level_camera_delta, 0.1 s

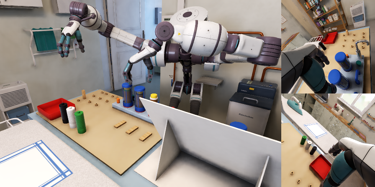R -381 151 1001, 0 100 0, -38 0 -92, 119, tips 21 -13 152, 30 130 154, 6 130 154. L -11 267 823, 1 100 0, 100 -1 4, 73, tips 21 -11 153, 30 -104 155, 6 -105 155. Base. Camera 479, -1 38 92, 100 2 0

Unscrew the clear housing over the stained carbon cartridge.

R500501500t500500500i500500500m500500500 L499518502500500501500t500500500i500499500m500500500 B500500500
